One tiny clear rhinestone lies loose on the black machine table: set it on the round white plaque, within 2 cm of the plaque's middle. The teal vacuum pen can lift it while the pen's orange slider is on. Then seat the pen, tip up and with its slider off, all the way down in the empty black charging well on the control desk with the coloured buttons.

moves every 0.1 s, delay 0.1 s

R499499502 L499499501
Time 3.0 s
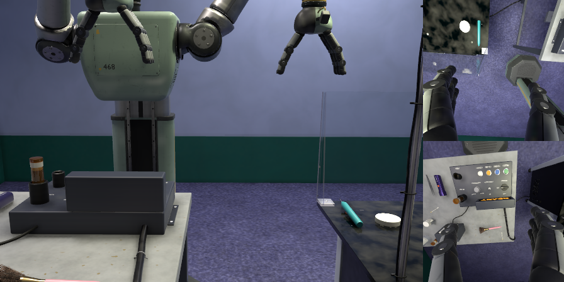C512 R450499452500600500600500500126t500425645i523574647m500574647r477574647e402432511 L563505502500600500400500501126t500576645i523426647m500426647r477426647e543415577

R499497502 L499496501
R498490502e502492500 L499489501e500491498
R498482502e501483499 L498481502e501482498
R498476501e504479500 L498475502e500478498
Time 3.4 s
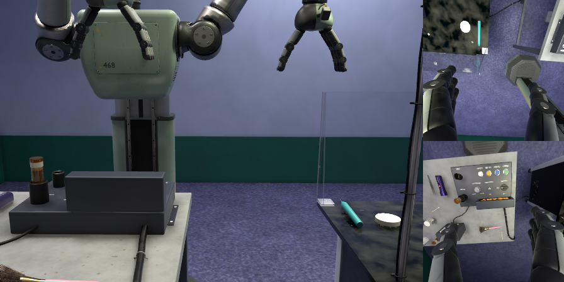C512 R450496452500600501600500500126t500425645i523574647m500574647r477574647e403431511 L563502501500600500400500501126t500576645i523426647m500426647r477426647e543413577

R498475502e507480502 L499474502e499478497
R499475502e506481502 L499476501e499479497
R499480501e502482499 L499481501e501480497
R499489501e498486496 L499489501e504485496
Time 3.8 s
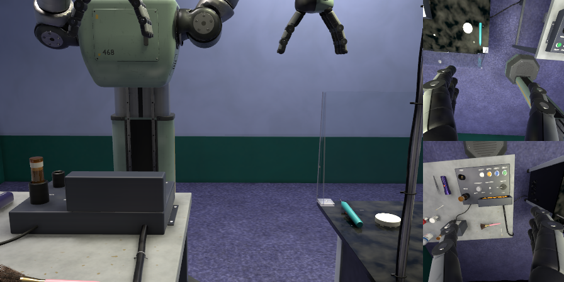C512 R450486452500600500600500500126t500425645i523574647m500574647r477574647e404421512 L563492502500600500400500501126t500576645i523426647m500426647r477426647e542403577

Le504494497
hold
hold
hold
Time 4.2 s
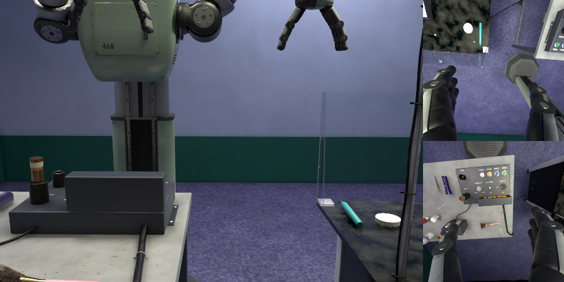C512 R450484452500600501600500500126t500425645i523574647m500574647r477574647e403417511 L563490502500600500400500501126t500576645i523426647m500426647r477426647e543400576

hold
Li500498499r500498499
R498500502 Li500491496r500491496
Li500483491r500483491
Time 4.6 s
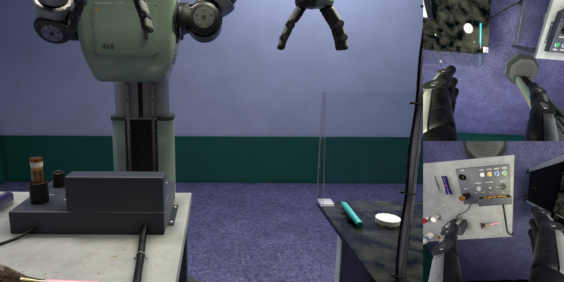C512 R450484452500600501600500500126t500425645i523574647m500574647r477574647e402417511 L563490502500600500400500501126t500576645i523424646m500426647r477424646e543399577

Li500481489r500481489
Li500480487r500480487
Li500486490r500486490
Li500491493
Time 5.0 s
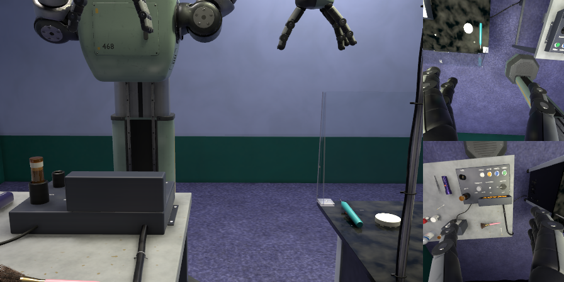C512 R450484452500600501600500500126t500425645i523574647m500574647r477574647e402417511 L563490502500600500400500501126t500576645i523403634m500426647r477403634e543399577

hold
Lr500498498
Lr500497497
L499499502500499500500
L500500504499498501500
L501501505499496502500r500496497
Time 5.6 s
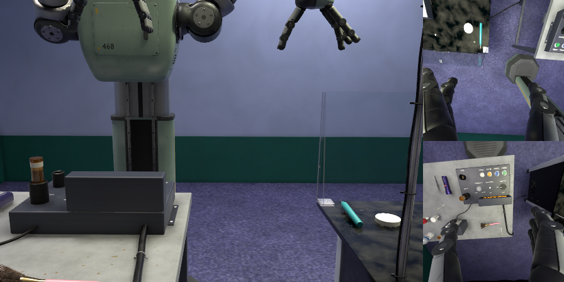C512 R450484452500600501600500500126t500425645i523574647m500574647r477574647e402417511 L563490502500600500400500500126t500576645i523398630m500426647r477400631e544400577

L501503507499494503500
L501504508498492504500r500498498
L501506509498491505500
L501507510498490506500
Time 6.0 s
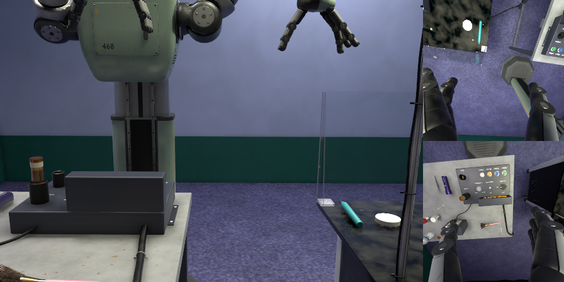C512 R450484452500600501600500500126t500425645i523574647m500574647r477574647e402417511 L564492504495600497401494490126t500576645i523398630m500426647r477397629e548403582

L500509511499489507500
L498511511499487508500
L496514511499486509500e519522515
L494515511499487510500e521525515
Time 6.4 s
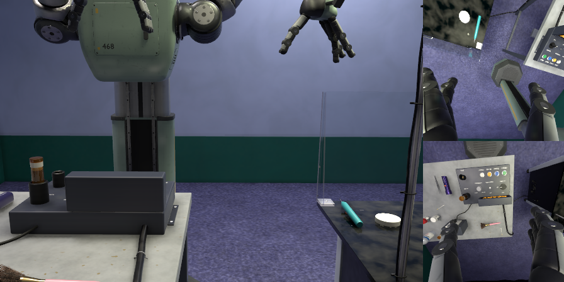C512 R450484452500600501600500500126t500425645i523574647m500574647r477574647e402417511 L564496508485599494405484475126t500576645i523398630m500426647r477397629e552408587

L491517509500486511500e521527513
L488518507501486512500e521529511
L485520506502486513500e521533509
L481520504503487513500e520534507
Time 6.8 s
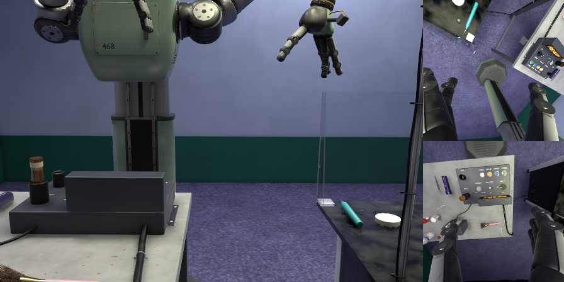C512 R450484452500600501600500500126t500425645i523574647m500574647r477574647e402417511 L560504511471595489416469456126t500576645i523398630m500426647r477397629e561420594

L476520501503488514500e520537504
L473519499504488514500e519538501
L469519497506490514500e519539496
L464517495507491515500e518541491
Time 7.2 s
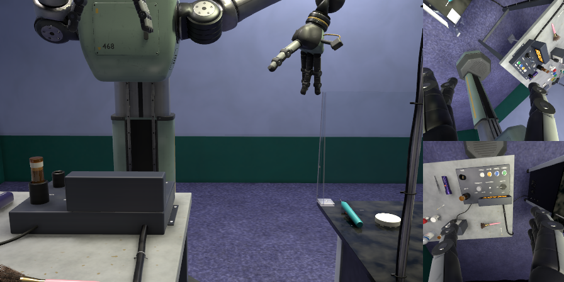C512 R450484452500600501600500500126t500425645i523574647m500574647r477574647e402417511 L551513512454588486435456439126t500576645i523398630m500426647r477397629e569436597

L461514493508493514500e517540487
L459512492509495513500e515538481
L457509492510496512500e513536478
L455506493511497510500e510534473
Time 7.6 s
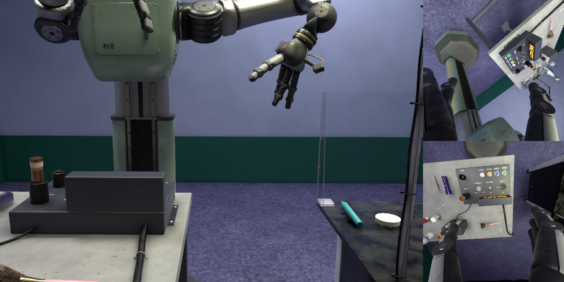C512 R450484452500600501600500500126t500425645i523574647m500574647r477574647e402417511 L534520508437577490452452426126t500576645i523398630m500426647r477397629e577453592

L454503494512499508500e509530468
L455500495512500506500e505525465
L456498496512501504500e504520463
L457496498512502502500e501515460
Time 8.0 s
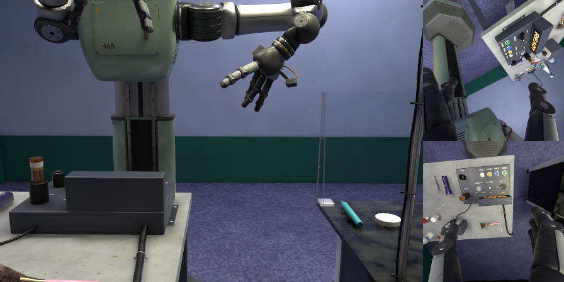C512 R450484452500600501600500500126t500425645i523574647m500574647r477574647e402417511 L512522505427569503460462416126t500576645i523398630m500426647r477397629e581468576

L460495500511503499500
L464495503511503496500
L468495505511503494500e495498461
L472494505510502492500e493491462
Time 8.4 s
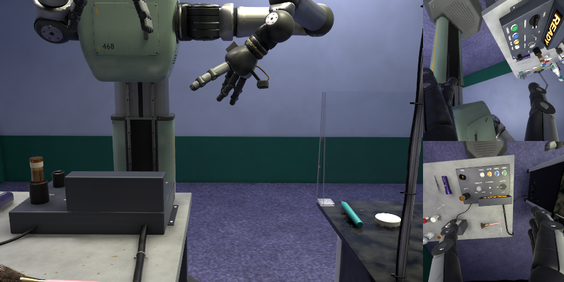C512 R450484452500600501600500500126t500425645i523574647m500574647r477574647e402417511 L497520505429569517457476413126t500576645i523398630m500426647r477397629e580470563

L476494506510501489500e491485462
L481495508509501487500e489483464
L486495507507500486500e488481468
L490496507506499485500e487476472
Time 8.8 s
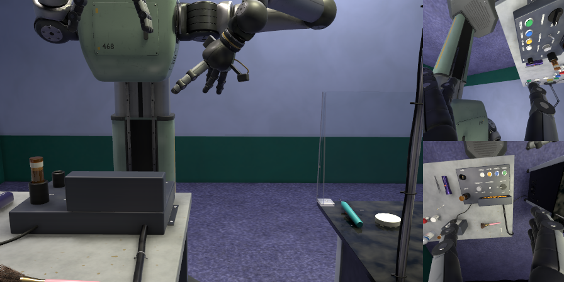C512 R450484452500600501600500500126t500425645i523574647m500574647r477574647e402417511 L487519507441575529453497412126t500576645i523398630m500426647r477397629e576465547

L494497507505498484500e487473476
L498496505503497484500e486472480
L501496505502496483500e485471483
L504496504502495483500e485470486
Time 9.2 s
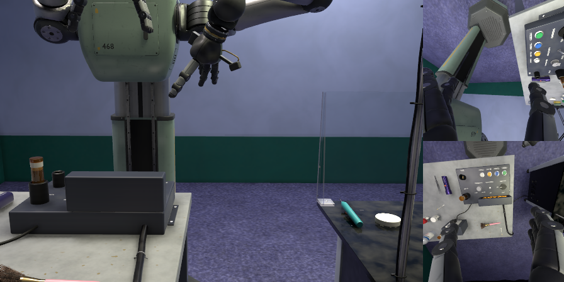C512 R450484452500600501600500500126t500425645i523574647m500574647r477574647e402417511 L485517510461586534458516411126t500576645i523398630m500426647r477397629e569450535

L506496503501494484500e485471490
L508495502500494485500e485472493
L509495502499494485500e486473495
L509495502498493486500e486475497
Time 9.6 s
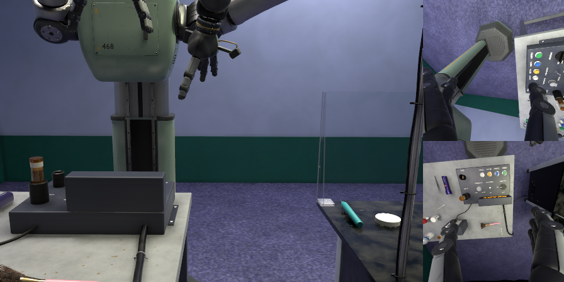C512 R450484452500600501600500500126t500425645i523574647m500574647r477574647e402417511 L488516511477592533470525408126t500576645i523398630m500426647r477397629e564441532

L510495501498493487500e487477499
L510494501498494489500e487481499
L509494501498495490500e489482500
L507495501498495491500e489484500
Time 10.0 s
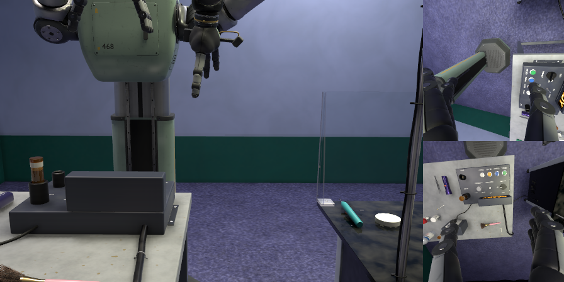C512 R450484452500600501600500500126t500425645i523574647m500574647r477574647e402417511 L494514511494596528486527405126t500576645i523398630m500426647r477397629e558429532

L506495500498495493500e491486501
L505496500499496494500e493489501
L504497501499498496500e494492500
L502498501499499497500
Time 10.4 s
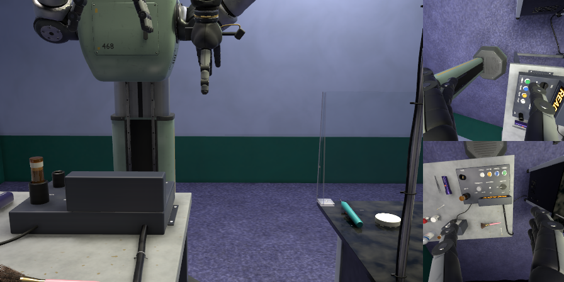C512 R450484452500600501600500500126t500425645i523574647m500574647r477574647e402417511 L497513510501596526495526404126t500576645i523398630m500426647r477397629e556425533

hold
hold
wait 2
L499498502
L498498503
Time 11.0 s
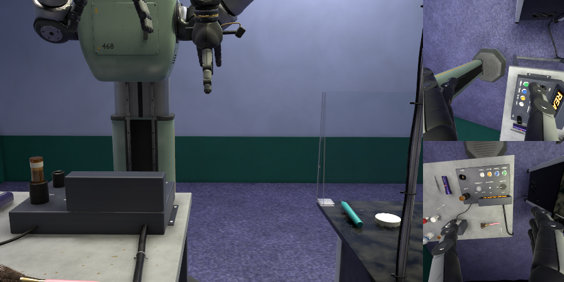C512 R450484452500600501600500500126t500425645i523574647m500574647r477574647e402417511 L498512510503597526496526403126t500576645i523398630m500426647r477397629e555423533

hold
hold
hold
L501502500501495500500t500497500m500504500
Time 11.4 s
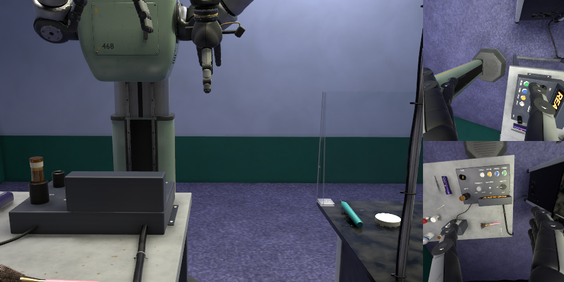C512 R450484452500600501600500500126t500425645i523574647m500574647r477574647e402417511 L498512511503597526496526403126t500576645i523398630m500426647r477397629e555423533

L504506498501491500500t500493500m500507500
L507510497501487501500t500490500m500510500
L509512496501484501500t500489500m500510500
L511513495502483501500t500490500m500510500
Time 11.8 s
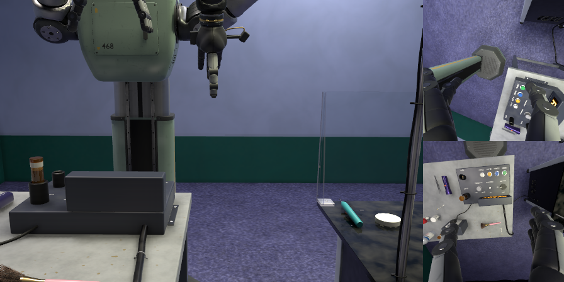C512 R450484452500600501600500500126t500425645i523574647m500574647r477574647e402417511 L500516509498596528511528405115t500568645i523398630m500435647r477397629e558427534

L512515494502482501500t500492500m500511500
L513516491502482501500t500494500m500511500
L515517490503482500500t500494499m500511500e509515503
L518518488503482500500t500494499m500511500e507513503
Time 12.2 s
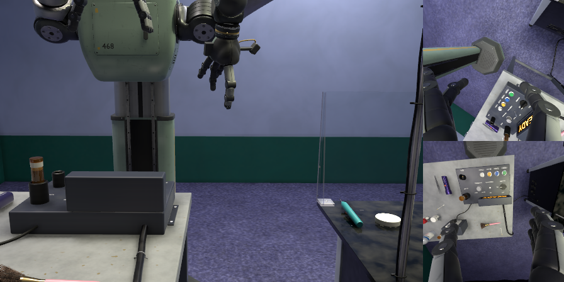C512 R450484452500600501600500500126t500425645i523574647m500574647r477574647e402417511 L506523506489595530536532412093t500559646i523398630m500448647r477397629e564435536

L521519486503482500500t500493499m500511500
L524520483503482499500t500492500m500511500
L528523480503482499500t500491500m500512500
L532525477504483499500t500491500m500512500
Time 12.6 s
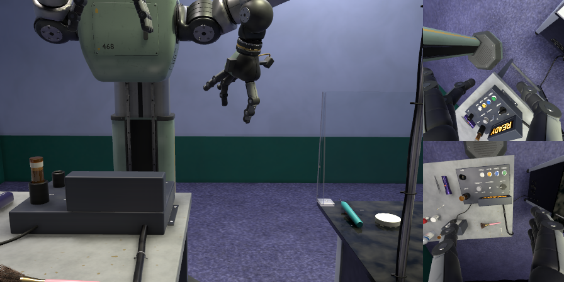C512 R450484452500600501600500500126t500425645i523574647m500574647r477574647e402417511 L516532498480593531558536427073t500551645i523398630m500460647r477397629e567442537

L534526475504483498500t500491500m500512500
L535526474503484497500t500491500m500510500
L537526474503485497500t500491500m500506500e491507480
L537525474503487497500t500490500m500504500e487506475
